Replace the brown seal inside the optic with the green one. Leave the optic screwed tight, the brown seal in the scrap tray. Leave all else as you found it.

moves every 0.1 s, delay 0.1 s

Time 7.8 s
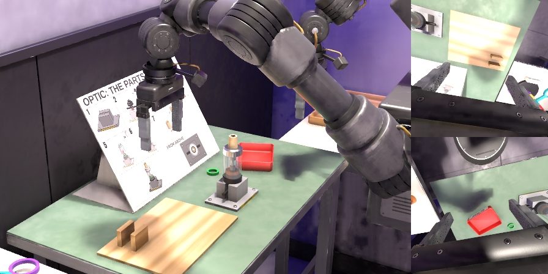C523 R565642635500600500451500413110e619541661 L476630561500600500451500413110e519559515

hold
B501500506
B503500520
L500500499 B506500535
B507500538
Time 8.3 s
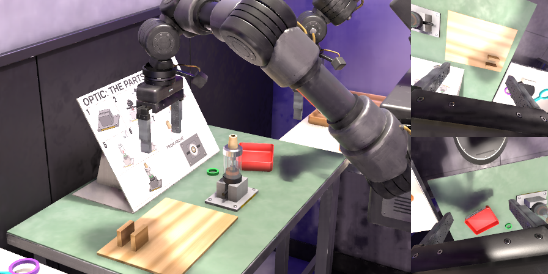C523 R562642633500600500454500411110e617541661 L476630556500600500454500411110e520559512

R498500498 B505500527
hold
L502498503
hold
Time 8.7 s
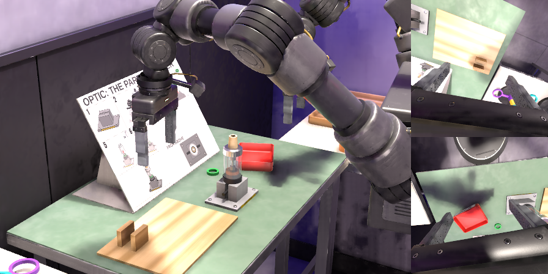C523 R555642628500600500460500408110e607541660 L474630545500600500460500408110e523559504

hold
hold
R499500499
hold
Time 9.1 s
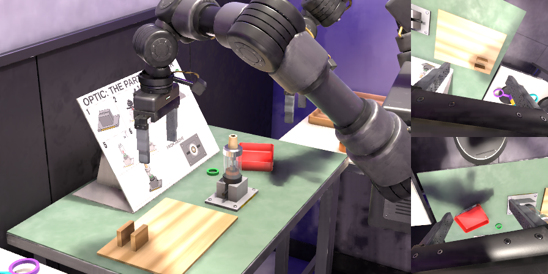C523 R556642629500600500460500408110e607541660 L475630546500600500460500408110e523559505

hold
hold
hold
hold
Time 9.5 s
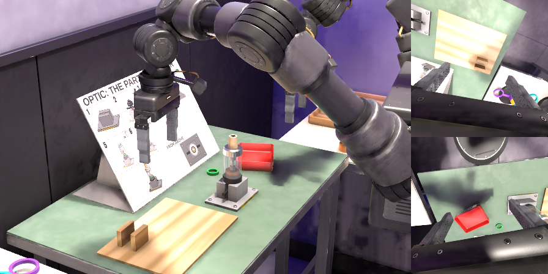C523 R556642629500600500460500408110e608541660 L475630546500600500460500408110e523559505

R498502511500506500460e498505512 L506504511502512504474
R496503524500512500460e496510525 L513509523505525508500
R494505535500518500460e494516536 L519512533508534511500
R493506540500521500460e494520540 L521513538511538511500e493515471
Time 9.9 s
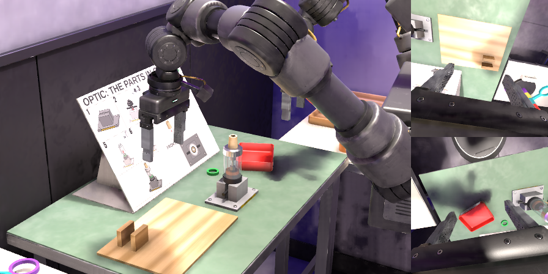C523 R555642635500600500450500413087e607543665 L478633552493600505441500420089e523559501

R492507541500521500472e494522541 L522514539513541510500e489521472
R491506539500521500500e495523538 L522515540515543509500e488523476
R493505533501518500500e496521530 L523515540516542506500
R495504526501514500500e497518523 L525515540517542504500
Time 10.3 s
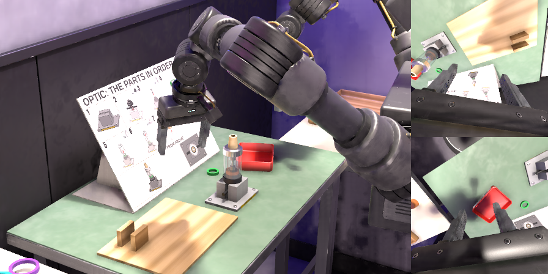C523 R552645651500600499427500432052e605551681 L487638568489595528406500465084e520566491

R497502515501508500500e498510513 L525514539517542501500
L526515539517544499500
L524516537517543496500
L524519535516542494500
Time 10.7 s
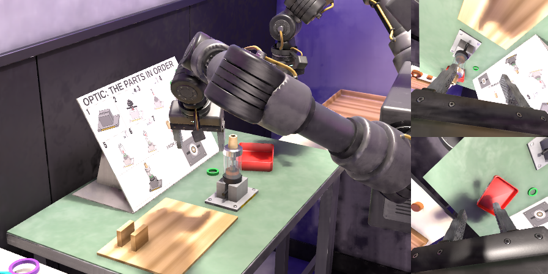C523 R551646657500600500420500439052e604556688 L497644584512586549403500524084e513576488

L521519530514537493500
L519519524512532493500e483521529
R501500501 L515516515508524494500
L511514509506518495500
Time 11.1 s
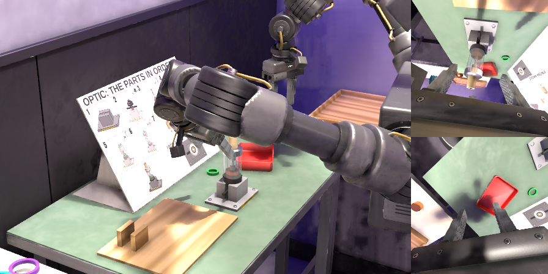C523 R551646657500600500421500439052e604556687 L506652595545574549426500568084e505586498

L506508504503510497500
hold
hold
hold
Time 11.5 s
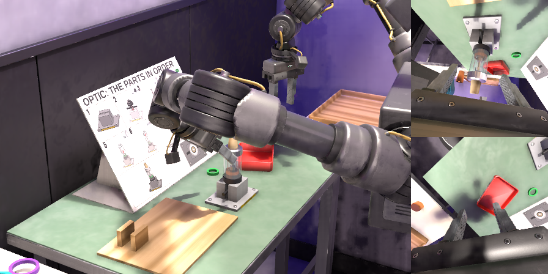C523 R551646657500600500421500439052e604556687 L508655597554571546435500576084e503590504

L506508505500500500478
L512517511
L517523514
L516522514
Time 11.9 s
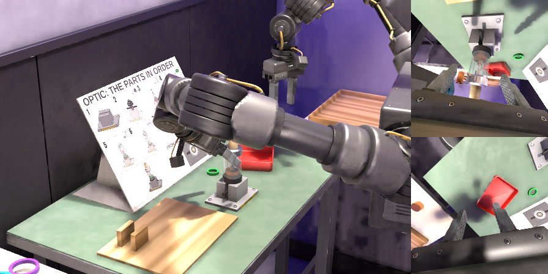C523 R551646657500600500421500439052e604556687 L511659599554571546436500576077e502591506

L515519512
L512515510
L507509505
hold
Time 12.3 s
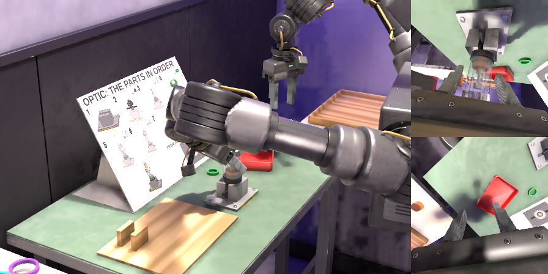C523 R551646657500600500421500439052e604556687 L516666604554571546435500576062e499596510

hold
hold
L500499500500500500460
L500499500500500500460
L500500500500500500460
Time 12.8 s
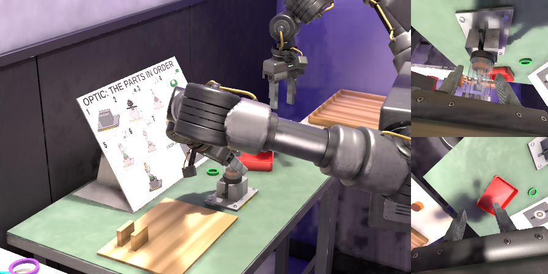C523 R551646657500600500421500439052e604556687 L517667604554571546435500576062e499597510

L500500500
L500500500500500500460
L500500500500500500490
L500500500500494500490
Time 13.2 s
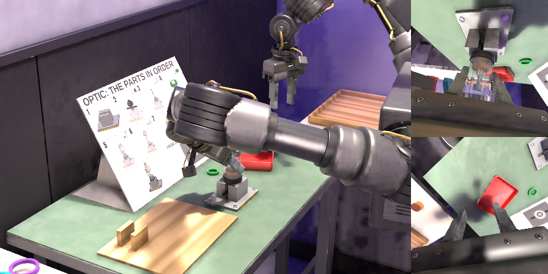C523 R551646657500600500421500439052e604556687 L517667604554571546435500576043e499597510

L499500501500484500490
L499500501500475500500e501505473
L498500501500468500500
L497500501500465500500
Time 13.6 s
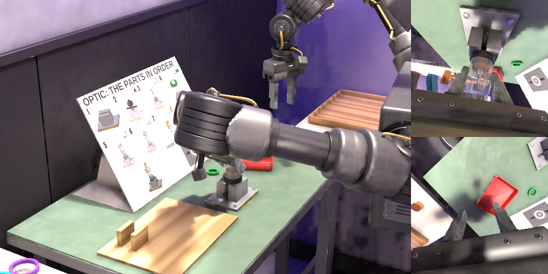C523 R551646657500600500421500439052e604556687 L516666604541571557419500559043e499598504

L497500501500463499500e504499482
L497500501500464499500
L497500501500464500500
L497500500500466500500
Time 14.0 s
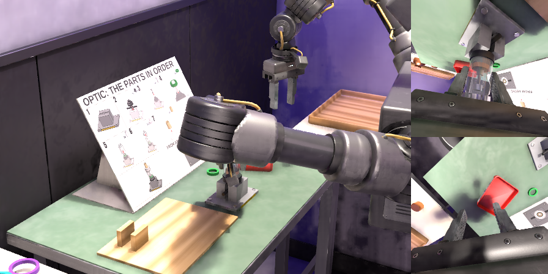C523 R551646657500600500421500439052e604556688 L515666605508571570401500512043e501598497

L497500500500468500500e504475529
L497500500500476500500
L498500501500488500500
hold
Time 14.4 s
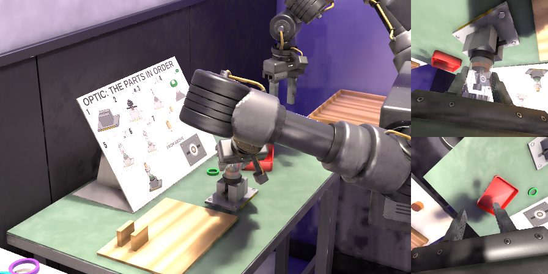C523 R551646657500600500421500439052e604556687 L515666605481571568404500473043e502590506

hold
L499500500500500500517
hold
hold
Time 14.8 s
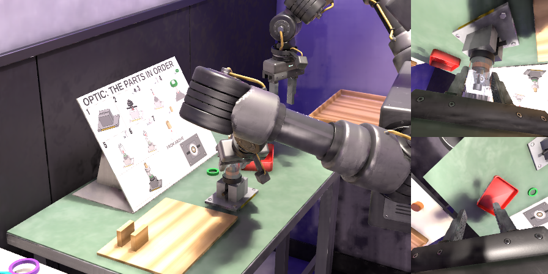C523 R551646657500600500421500439052e604556688 L515666605480571568404500472047e502589507

hold
L500500500499502500500
L501499500495512499500
L502497500489525498500
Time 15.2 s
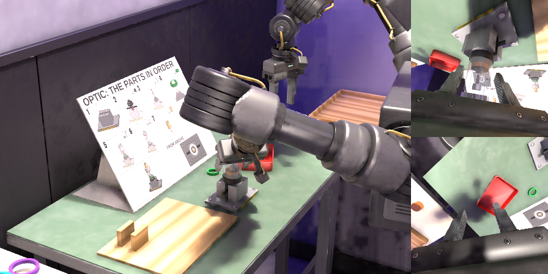C523 R551646657500600500421500439052e604556688 L514666605482572567403500474060e502589507

L503495499485537499500
L503494499484544501500e505487513
L503494499484548504500e507480530
L503494498485550506500e510475543
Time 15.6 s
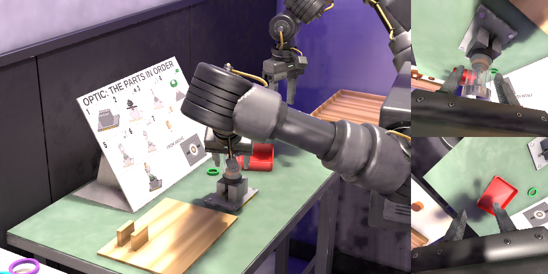C523 R551646656500600500421500439052e604556687 L515665604513584552403499526060e503587507

L503494498486552508500e515472552
L502495497489553510500e520471556
L501496497492554511500e526471556
L500496498495554511500e531471553
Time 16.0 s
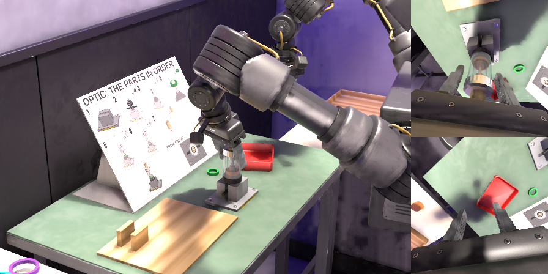C523 R551646657500600500421500439052e604556687 L516662603529594520446499584060e509577526

L500497498497554510500e530478546
L499496498499554510500e526483537
L499497498501554509500e521488528
L499497499503554508500e518489520
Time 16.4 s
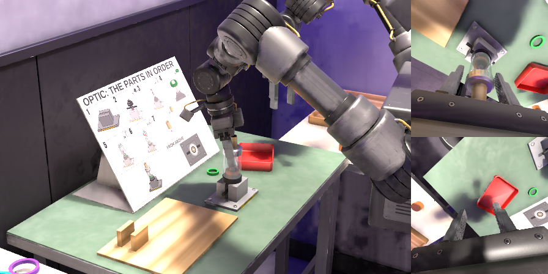C523 R551646657500600500421500439052e604556687 L516661603521598497518500598060e520567544

L499498499504554507500e516490513
L499498499504555506500e512492507
L499498500504555504500
L499498500505555503500e506493498
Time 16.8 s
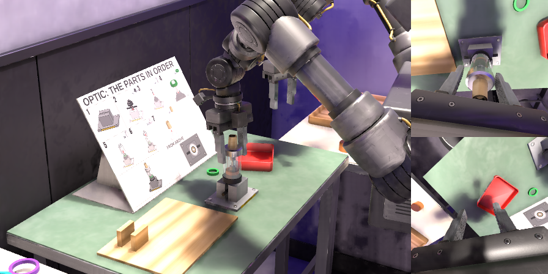C523 R551646657500600500421500439052e604556687 L515660602507599491581500559060e527563550

L499497500505554502500
L500498500504554500500e501495493
L500499500503555499500e498498493
L500499501503554499500
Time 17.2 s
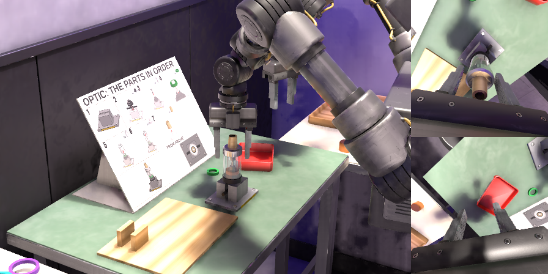C523 R551646657500600500421500439052e604556687 L515659603500600495599500486060e529560549

L500499501503554499500e496500492
L500499500502555499500
L501499500501555498500e496501495
L500499500501553499500
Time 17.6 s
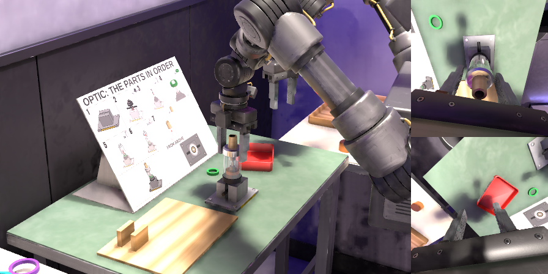C523 R551646657500600500421500439052e604556688 L515659603499600499561500421060e528560546

L500500500501552499500
L500500500500550500500
L501500500500544500500
L501499500500537500500
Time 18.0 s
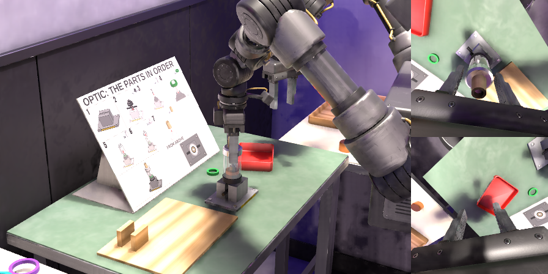C523 R551646657500600500421500439052e604556688 L515659603500600500495500400060e529559546

L500499499500522500500
hold
hold
hold
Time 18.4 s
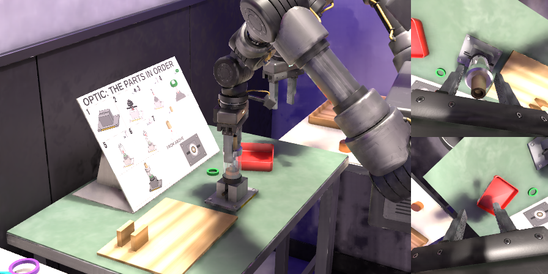C523 R551646657500600500421500439052e604556688 L515659603500600500468500405060e531557546

L500500500500500500460
L500500500500500500460
L500500500500500500460
L500500500500500500460
L500500500500500500460
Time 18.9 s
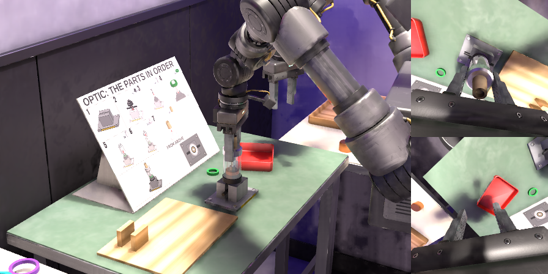C523 R551646657500600500421500439052e604556688 L515659603500600500468500405046e531557546

L500500500500500500490
L500500500500488500490
L500500500500465500490
L500500500500448500500
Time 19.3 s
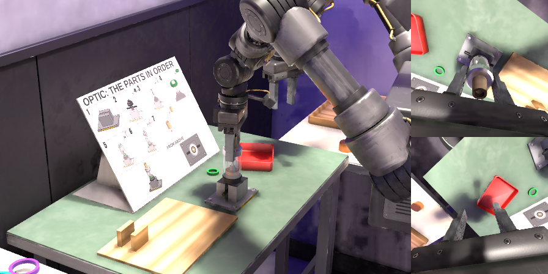C523 R551646657500600500421500439052e604556688 L515659603500600500479500402046e530558546

L500500500500441500500
L499500500500440500500
L499500500500440500500
L499500500501441500500
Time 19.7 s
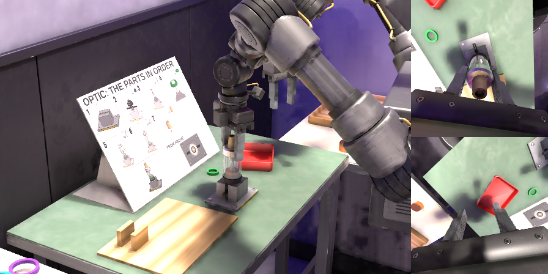C523 R551646657500600500421500439052e604556688 L515659603500600499557499418046e526561545

L500500500500440501500
L500500500500440501500e492508497
L500500500500440501500
L499500500500441501500
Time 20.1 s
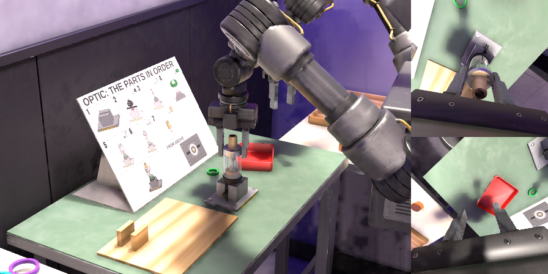C523 R551646657500600500421500439052e604556688 L515659603501600500599499488046e521565543

L499500500500441501500
L499500500500441500500e493508498
L499500500500440501500
L499500500500440501500
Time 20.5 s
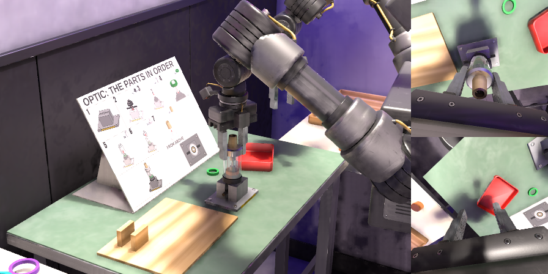C523 R551646657500600500421500439052e604556687 L515659603501600500576499565046e518569542

L500500499500440501500
L500500499500441500500e494508500
L500500499499441500500
L500500500499440500500e501500502
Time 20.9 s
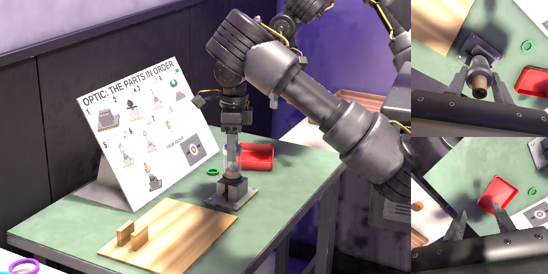C523 R551646657500600500421500439052e604556687 L515659603500600501503499600046e515573542

L500500500499440500500
L500500499500440500500e501499501
L500500499500441500500e501498500
L500500499500440500500
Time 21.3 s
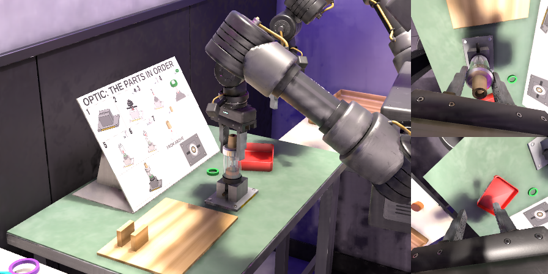C523 R551646657500600500421500439052e604556687 L515659603500600500428500569046e514574542

L500500500500440500500e501499501
L500500500500440499500e502498501
L500500500500440499500
L500500500500440500500e499501500
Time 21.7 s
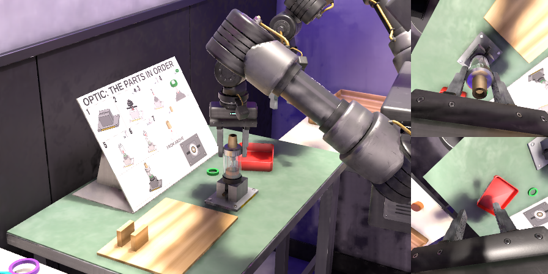C523 R551646657500600500421500439052e604556687 L515658603500600500400500492046e515573542

L500500500500441500500e500499500
L500500500500453500500
L500500500500475500500
hold
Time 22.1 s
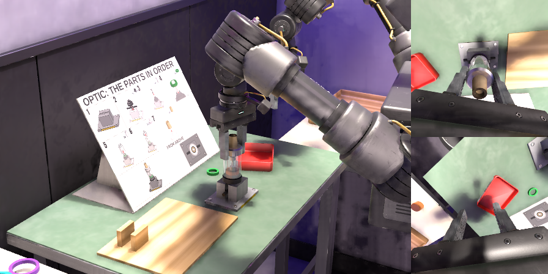C523 R551646657500600500421500439052e604556688 L515658603500600500430500429046e514574542

L500500500500499500500
hold
hold
L500500500500500500511
hold
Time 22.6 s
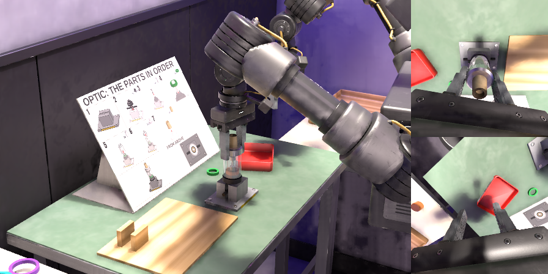C523 R551646657500600500421500439052e604556688 L515658603500600500432500427046e514574542

hold
hold
L500500500501504500500
L500500499501523500500
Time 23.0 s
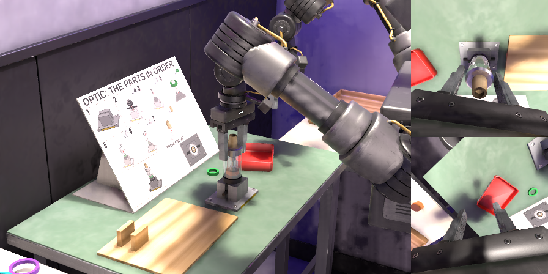C523 R551646657500600500421500439052e604556688 L515658603500600500432500427057e514574542

L500500499500545500500e506492500
L500500500500556500500
L500499501500560500500e509489502
L500499500500560500500
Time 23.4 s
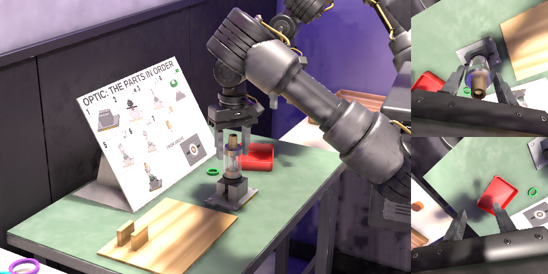C523 R551646657500600500421500439052e604556687 L515659603500600500405500469057e516572542

L500500499500560500500
L500500500500560500500e509489502
L500500500500560500500
L500499500500559500500
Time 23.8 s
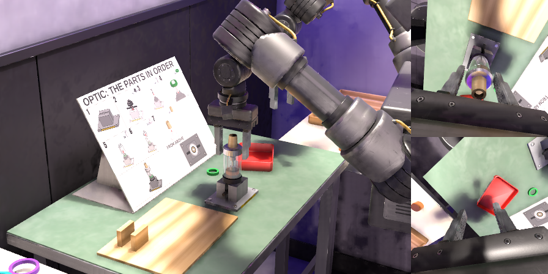C523 R551646657500600500421500439052e604556687 L515659603500600500414500551057e519568543

L501500500500560500500e510490501
L500500500501560500500
L500500500501559500500
L500499500500559500500e511490503
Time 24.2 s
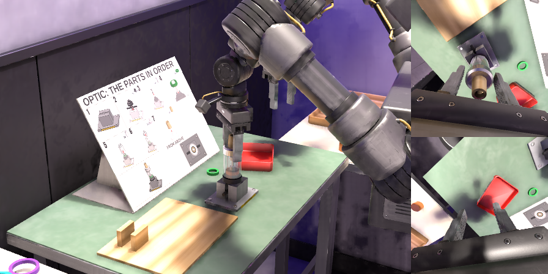C523 R551646657500600500421500439052e604556687 L515659603500600500480500598057e523564543

L500500500500559500500
L500500500500559500500
L500500500501560500500
L500499500501560500500e504496500
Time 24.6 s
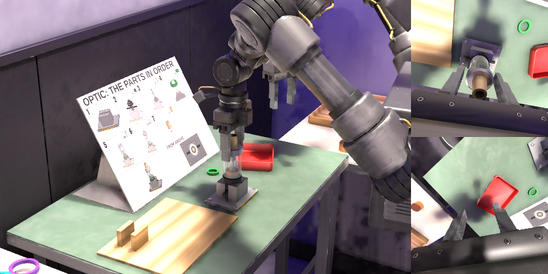C523 R551646657500600500421500439052e604556687 L515659603500600500559500581057e527561545

L500499500500559500500e500500499
L500500500500559500500
L500500500500560500500e499501499
L500500500500559500500
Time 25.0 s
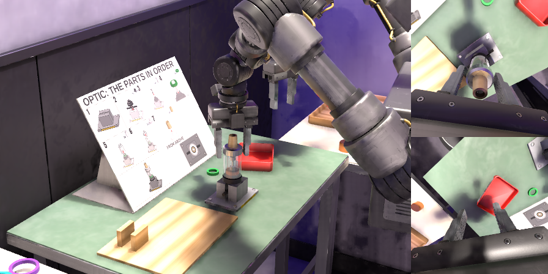C523 R551646657500600500421500439052e604556687 L515658603500600500599500510057e528560545

L501500500500560500500e500499500
L500500499500560500500e499500500
L500500500500560500500
L500500500500560500500e499501499
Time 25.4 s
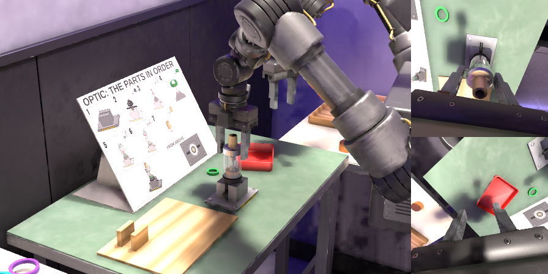C523 R551646657500600500421500439052e604556687 L515658603500600500574500433057e528560545

L500500500500560500500
L500500500500559500500
L500500500500555500500
L501500500500536500500
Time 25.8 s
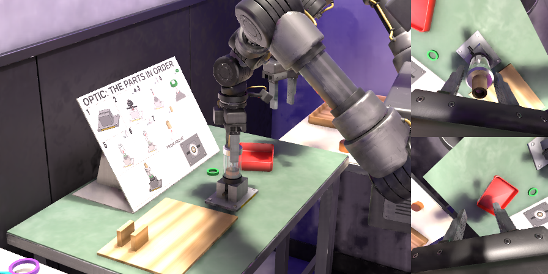C523 R551646657500600500421500439052e604556687 L515659603500600500500500400057e529559545

L501499500500516500500
hold
hold
hold
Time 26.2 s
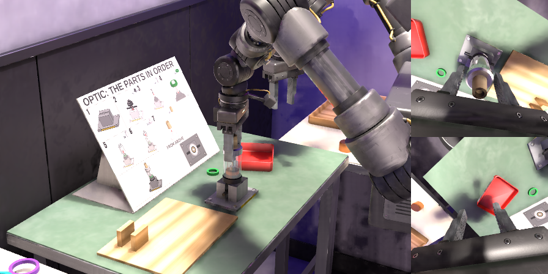C523 R551646657500600500421500439052e604556687 L515658603500600500467500405057e531558546

L500500500500499500460
L500500500500499500460
L500500500500500500460
L500500499500500500460
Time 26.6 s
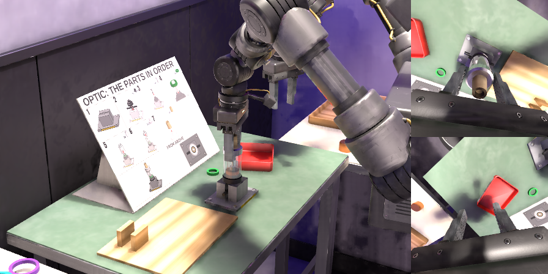C523 R551646657500600500421500439052e604556687 L515658603500600500468500405047e531558546

L500500499500500500490
L500500499500500500490
L500500500500488500490
L500500500500465500500
L500500500500447500500
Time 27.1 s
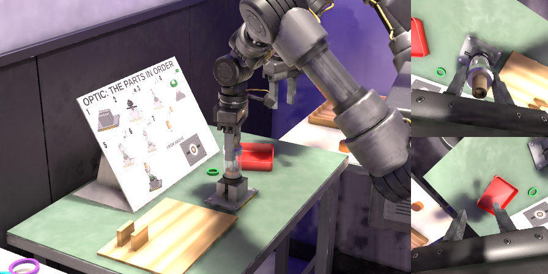C523 R551646657500600500421500439052e604556687 L515658603500600500473500404046e530558546

L500500500500441500500
L500500500500441500500e491507497
L500500500500441500500
L500500500500440500500
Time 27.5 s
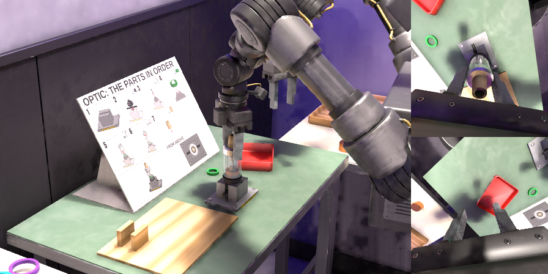C523 R551646657500600500421500439052e604556687 L515658603500600500548500412046e526561544

L500500500500441500500
L500500500500441500500
L500500500500440500500e492508497
L500500500500441500500
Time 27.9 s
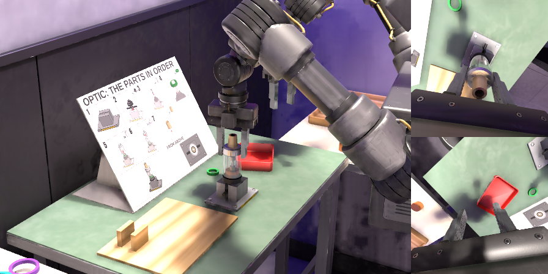C523 R551646657500600500421500439052e604556687 L515658603500600500597500477046e522565543

L500500500500440500500
L500500500500440500500
L499500500500441500500e493508499
L499500500500440500500
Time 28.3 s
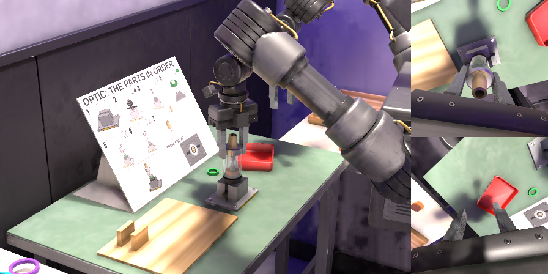C523 R551646657500600500421500439052e604556687 L515658603500600500582500557046e518569542

L500500500500440501500
L500500500500440501500
L500500500500441500500e495507500
L499500500500441500500e501499501
